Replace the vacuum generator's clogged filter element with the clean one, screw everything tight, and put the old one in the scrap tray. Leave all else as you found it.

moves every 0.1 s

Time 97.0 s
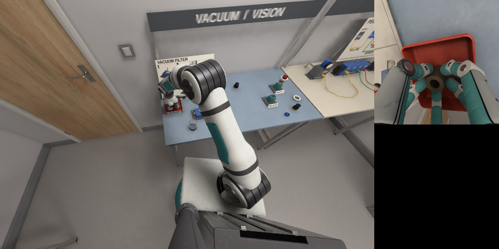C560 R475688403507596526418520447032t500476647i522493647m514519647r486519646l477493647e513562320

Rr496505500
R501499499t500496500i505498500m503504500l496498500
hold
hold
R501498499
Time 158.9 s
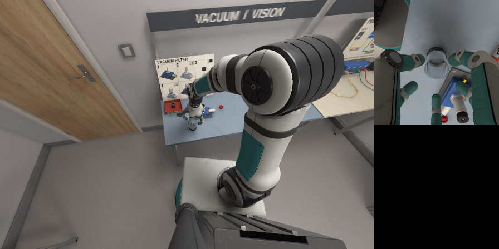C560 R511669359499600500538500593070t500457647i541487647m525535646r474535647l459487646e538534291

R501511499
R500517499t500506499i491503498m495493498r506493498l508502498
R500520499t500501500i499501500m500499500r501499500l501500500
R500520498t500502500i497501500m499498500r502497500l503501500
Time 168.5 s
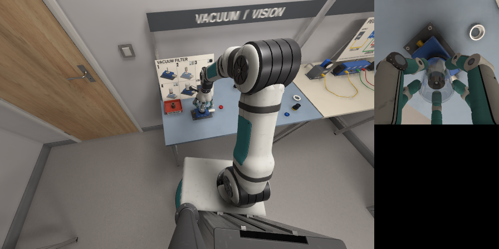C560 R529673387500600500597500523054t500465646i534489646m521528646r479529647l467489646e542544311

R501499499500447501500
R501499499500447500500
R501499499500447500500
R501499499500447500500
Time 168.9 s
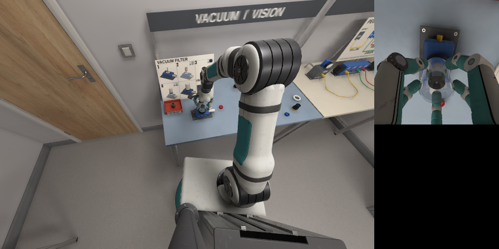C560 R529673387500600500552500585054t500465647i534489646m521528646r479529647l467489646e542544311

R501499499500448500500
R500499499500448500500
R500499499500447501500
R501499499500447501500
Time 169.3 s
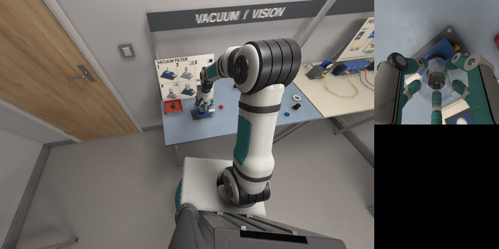C560 R529673387500600500476500597054t500465647i534489646m521528646r479529647l467489646e542544311

R502499499500447500500
R501499499500447500500
R500499499500447500500
R501499499500448500500
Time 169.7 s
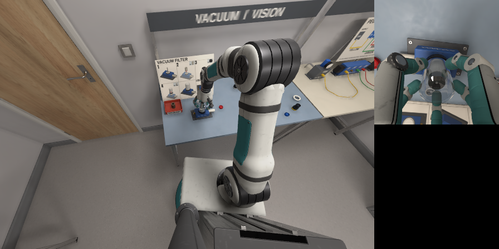C560 R529673387500600499414500551054t500465647i534489646m521528646r479529647l467489646e542544311

R501499499500448500500
R501498499500447500500
R501498499500447500500
R501499499500447500500
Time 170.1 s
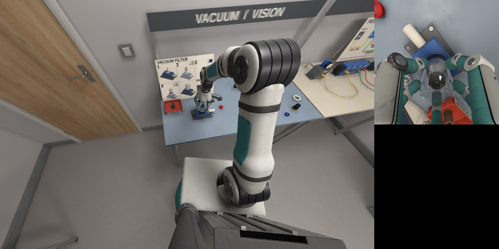C560 R529672387500600499403500475054t500465647i534489646m521528646r479529647l467489646e542544311

R501499499500447501500
R501499499500447501500
R501499499501448500500
R500499498501448500500
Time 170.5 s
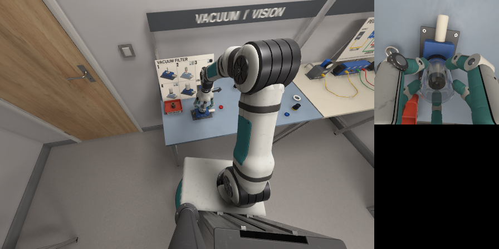C560 R529672388500600500450500414054t500465647i534489646m521528646r479529647l467489646e542544311

R500499498500451500500
R501499499500469500500
R501499499500489500500
hold
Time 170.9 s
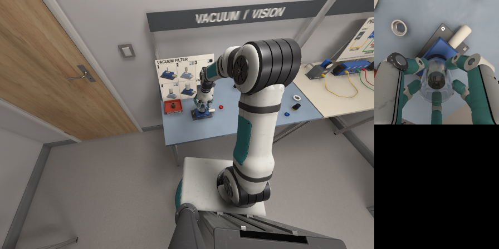C560 R529672387501600500495500400054t500465647i534489646m521528646r479529647l467489646e542544310

R501499499
Rt500502500i499500500m499499500r501498500l501500500
Rt500506500i495501500m497496500r503495500l504501500
R501499499500501500500
Rt500506500i495501500m497496500r503495500l504502500
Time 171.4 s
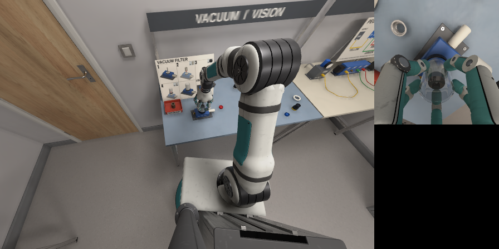C560 R529672387501600500494500400047t500469647i530490647m519526647r481526647l469490647e542544311

R501499499500502500500t500501499i495502500m500501500r501499499l500501500
R501499499500503500500t500508496i491503496m494492496r507491495l509503496
R501499499500506500500t500515493i481506491m488483491r513482490l519506491
R501499499500516500500t500521490i474509485m483477486r517476485l527508486
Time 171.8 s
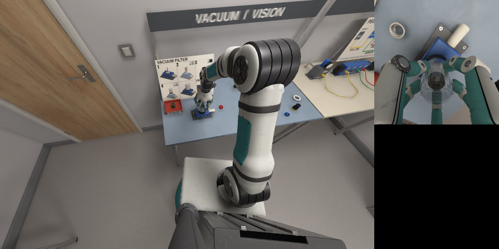C560 R529672387501600500486500401044t500470646i528490646m518524646r483525646l471491646e542544311

R501499499500528501500i475509486m484478486
R501498499501540500500
R501498499501549500500
R501498499500552500500
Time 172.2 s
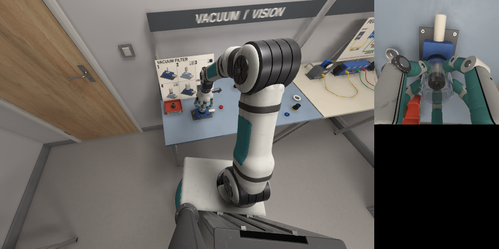C560 R529673387500600500430500428043t500471646i528490646m518524646r483525646l471491646e542544310

R501498499500553500500
R501498499500553500500
R501498499500553500500i476510487r515476486
R501498499500553500500
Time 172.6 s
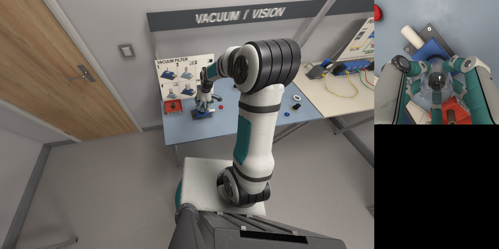C560 R529673387500600499400500499043t500471646i528490646m518524646r483525646l471491646e542544311

R501498499500552500500
R501498499500552500500
R501498499500553500500
R501498499500553500500
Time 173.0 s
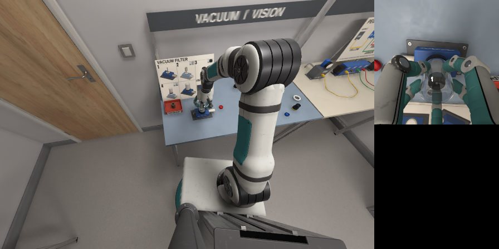C560 R529673387499600499429500570043t500471646i528490646m518524646r483525646l471491646e542544311

R501498499500553500500
R501498499500553499500
R501498499500553499500t500519491i476511486r514476485l524508487
R501498499500553500500
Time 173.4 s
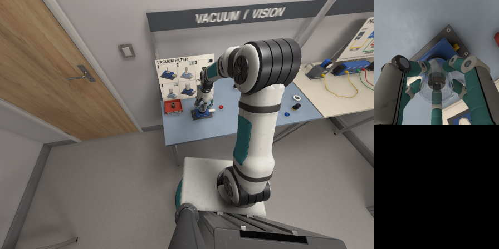C560 R529673387500600500500500600043t500471646i528491646m517524646r483525646l471490646e542544311

R501498499500553500500
R501498499500553500500
R501498499500552500500
R501498499500552500500
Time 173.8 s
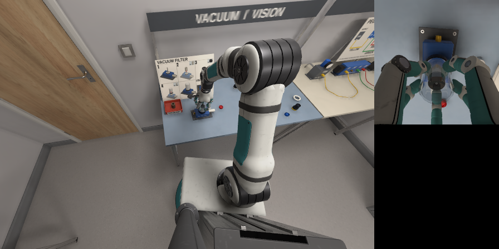C560 R529673387500600500570500571043t500471646i528491646m517524646r483524646l471490646e542544310

R501498499500553500500
R501498499500553500500
R502498499500553500500
R501498499500553500500
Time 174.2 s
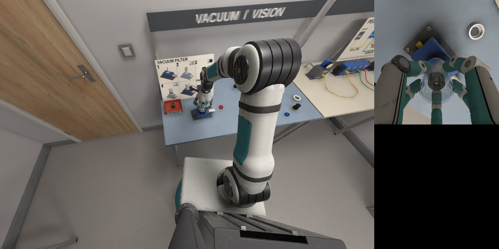C560 R529673387500600500600500500043t500471646i528491646m517524646r482524646l471490646e542544310

R501498499500553500500
R501498499500553500500
R501498499500553500500
R501498499500553500500
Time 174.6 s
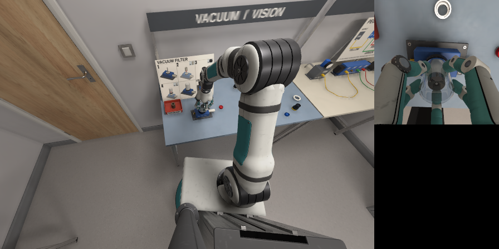C560 R529673387500600500570500429043t500471646i528491646m517524646r482524646l471490646e542544311

R501498499500549500500
R501498499500530500500
R501498499500511500500
hold
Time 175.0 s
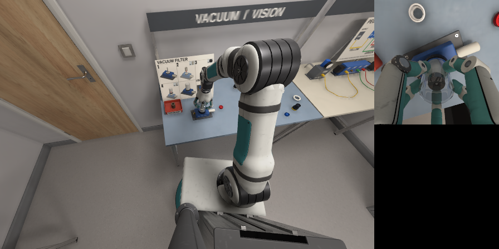C560 R529673387500600500539500408043t500471646i528491646m517525646r482524646l471490646e542544311

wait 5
R501497498m486478486l524510487
hold
hold
Rt500510496i487506494m493488494r507487494l513505495
R501497499500499500500t500499500i499500500m499500500r500499500l501500500
R501497499500498500500i501500500m500501500r500501500l499500500
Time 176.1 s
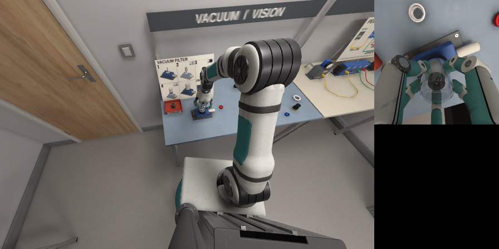C560 R529673387500600500540500408045t500470647i529491646m518525646r482525647l470490646e542544310

R501498499500498500500
R501499499500497500500t500500499i500500499m501500499r500500499l500500499
R501499499500494500500t500499499i501500499r500500499l500500499
R501498499500484500500t500497500i503499500m502502500r499502500l498500500
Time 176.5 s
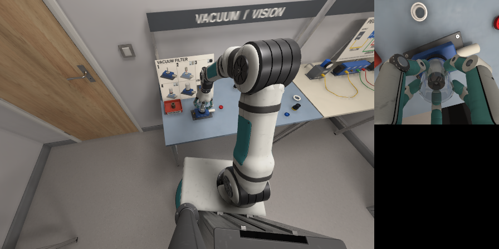C560 R529673387500600500545500411048t500468646i530490646m518527646r481526647l469489646e542544311

R501498499500472500500t500497500m502502500r499503500l497500500
R501499499500460500500t500498500i501499500r499502500l498500500
R501500498500452500500i501500500m501500500
R501499498500448500500
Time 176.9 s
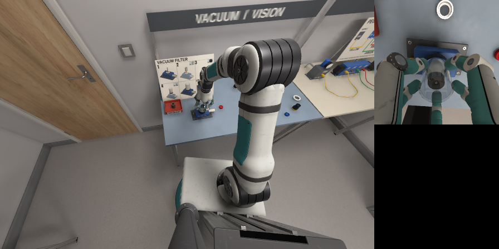C560 R529673387501600500585499448053t500465646i532489646m520528646r480528646l467489646e542544311

R501499499500447501500
R501499499500447501500m500500501
R501499499500448500500
R501499499500448500500t500499500
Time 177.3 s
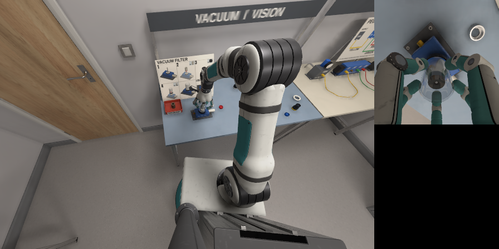C560 R529672387500600500597500524054t500465646i533490646m521528647r480528646l467489646e542544310

R501499499500447500500
R501499499500447500500
R501499499500448500500
R501499499500448501500
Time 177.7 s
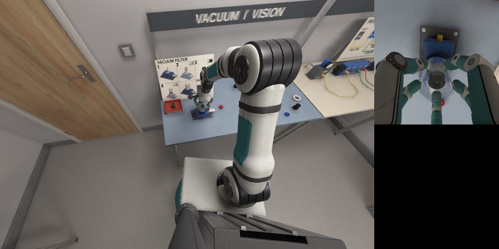C560 R529672387500600500552500585054t500464646i533490646m520528647r480528646l467489646e542544310

R501499499500447501500
R501499499500447500500
R501499499500448500500
R501499499500448500500
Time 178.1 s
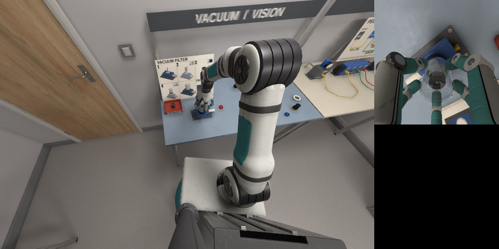C560 R529672387499600500476500597054t500464646i533490646m520528647r480528646l467489646e542544311

R501499499500447500500
R501499499500447500500
R501499499500447500500
R501499499500448500500
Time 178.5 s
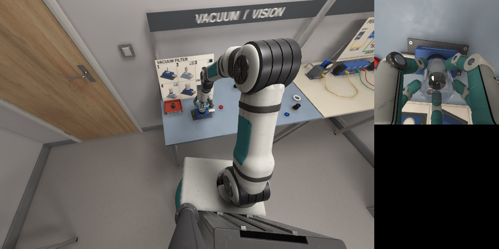C560 R529672387500600499414500551054t500464646i533490646m520528647r480528646l467489646e542544311

R500499499500448500500
R500499499500447500500
R501499499500447500500
R501499499500448500500
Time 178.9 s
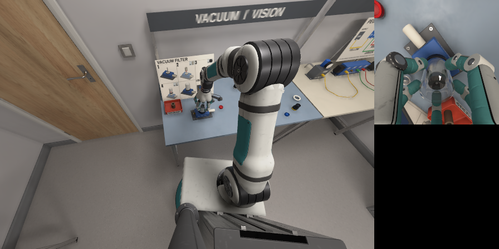C560 R529673387500600499403500475054t500464646i533490646m520528647r480528646l467489646e542544311

R501499499500448501500
R501499499500447501500
R501499499501447500500
R501498499501447500500
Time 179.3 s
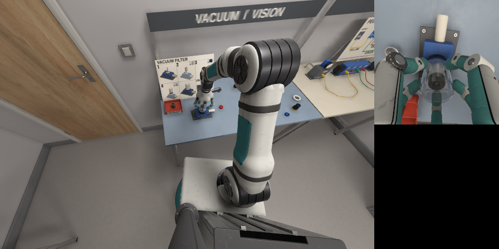C560 R529673387500600500449500414054t500464646i533490646m520528647r480528646l467489646e542544311

R501498498500451500500
R501499499500470500500
R501500499500489500500
R501499499
